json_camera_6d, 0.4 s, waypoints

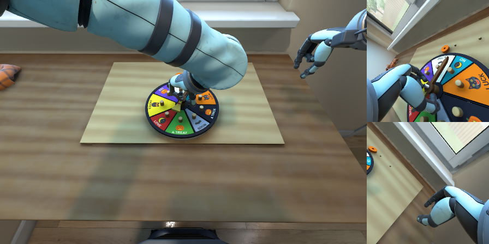R 292 -131 371, 0 55 84, 0 -84 55, 14, tips 13 21 105, 13 58 106, 5 37 62. L -4 -63 441, 0 55 83, 79 51 -34, 21, tips 14 -16 91, 14 -62 91, 5 -37 63. Base. Head 0 35. Camera 1160, 0 -55 -83
{"right": {"position": [0.292, -0.131, 0.371], "rotation": [-1.000, 0.001, -0.005, -0.004, -0.837, 0.548], "gripper": 0.014, "thumb": [0.013, 0.021, 0.105], "index": [0.013, 0.058, 0.106], "middle": [0.005, 0.037, 0.062]}, "left": {"position": [-0.004, -0.063, 0.441], "rotation": [0.616, -0.656, 0.435, 0.788, 0.515, -0.338], "gripper": 0.021, "thumb": [0.014, -0.016, 0.091], "index": [0.014, -0.062, 0.091], "middle": [0.005, -0.037, 0.063]}, "base": [0.000, 0.000, 0.000], "head": [0.001, 0.619]}

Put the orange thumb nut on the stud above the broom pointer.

{"right": {"position": [0.292, -0.132, 0.371], "rotation": [-1.000, 0.001, -0.005, -0.004, -0.836, 0.548], "gripper": 0.014, "thumb": [0.013, 0.021, 0.105], "index": [0.013, 0.058, 0.106], "middle": [0.005, 0.037, 0.061]}, "left": {"position": [-0.004, -0.083, 0.422], "rotation": [0.613, -0.657, 0.438, 0.790, 0.512, -0.337], "gripper": 0.021, "thumb": [0.014, -0.016, 0.091], "index": [0.014, -0.062, 0.091], "middle": [0.005, -0.037, 0.063]}, "base": [0.000, 0.000, 0.000], "head": [0.002, 0.620]}
